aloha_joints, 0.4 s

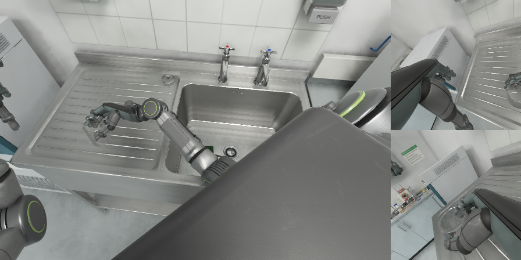R joints 19 0 85 57 -54 17, 683 -14 379, 0 92 -39, 100 0 0, 60, tips 19 16 148, 25 93 149, 5 95 149, -15 95 144, -33 90 130. L joints 48 -1 106 -4 -115 11, 705 131 580, 0 0 -100, -100 0 0, 114, tips 18 13 147, 25 -124 148, 5 -124 149, -15 -125 145, -33 -123 122. Torso joints 899. Camera 114 -44 1001, 45 -35 -82, -61 -79 0
[0.833, -0.011, 1.845, -0.078, -2.002, 0.201, 1.00, 0.018, 0.013, 0.147, 0.025, -0.124, 0.148, 0.005, -0.124, 0.149, -0.015, -0.125, 0.145, -0.033, -0.123, 0.122, 0.336, -0.005, 1.478, 0.991, -0.943, 0.298, 0.53, 0.019, 0.016, 0.148, 0.025, 0.093, 0.149, 0.005, 0.095, 0.149, -0.015, 0.095, 0.144, -0.033, 0.090, 0.130, 0.899]

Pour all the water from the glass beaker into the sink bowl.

[0.832, -0.012, 1.848, -0.078, -2.004, 0.201, 1.00, 0.018, 0.013, 0.147, 0.025, -0.124, 0.148, 0.005, -0.124, 0.149, -0.015, -0.125, 0.145, -0.033, -0.123, 0.122, 0.415, -0.035, 1.262, 1.099, -0.912, 0.118, 0.40, 0.019, 0.042, 0.144, 0.025, 0.080, 0.147, 0.005, 0.086, 0.148, -0.015, 0.091, 0.144, -0.033, 0.090, 0.130, 0.899]
